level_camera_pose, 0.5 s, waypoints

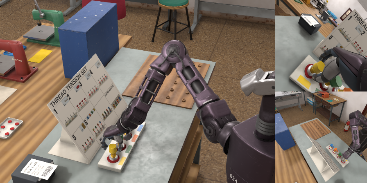R -115 1044 1136, 0 100 0, -95 0 30, 46, tips 12 10 104, 20 68 106, 5 69 105, -8 34 55, -18 33 48. Base. Camera 1127, -1 57 82, 100 2 0
R471761534500600500405500530046t500500500i500500500m500500500r500500500l500500500 B500500500

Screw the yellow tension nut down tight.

R471761534500600499432500427046l500500501
